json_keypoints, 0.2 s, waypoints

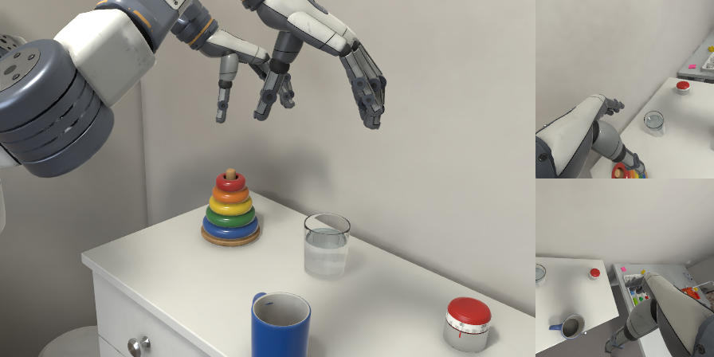R 525 -81 1179, 0 0 -100, 100 0 0, 96, tips 15 -12 123, 21 106 124, 4 106 125, -13 107 122, -28 104 102. L 458 244 1082, 21 -19 -96, -94 -31 -15, 96, tips 15 12 123, 21 -106 124, 4 -106 125, -13 -107 122, -28 -104 102. Camera 459 -736 1383, 2 92 -40, 100 -1 3
{"right": {"points": [524.9, -80.7, 1299.5, 466.9, -80.8, 1179.5, 582.9, -80.6, 1179.5], "thumb": [14.9, -11.9, 123.1], "index": [21.1, 105.6, 124.2], "middle": [3.9, 106.2, 125.3], "ring": [-12.6, 106.7, 121.6], "little": [-28.2, 104.3, 102.2]}, "left": {"points": [432.7, 265.9, 1196.8, 403.5, 225.9, 1073.0, 512.6, 261.4, 1090.2], "thumb": [15.0, 12.0, 123.1], "index": [21.1, -105.7, 124.2], "middle": [4.0, -106.2, 125.3], "ring": [-12.6, -106.9, 121.5], "little": [-28.2, -104.4, 102.2]}}

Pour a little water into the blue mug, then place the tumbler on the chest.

{"right": {"points": [524.9, -80.6, 1299.7, 466.8, -80.7, 1179.7, 582.8, -80.5, 1179.7]}, "left": {"points": [459.4, 254.9, 1156.8, 460.4, 192.1, 1039.2, 555.1, 254.3, 1064.0]}}
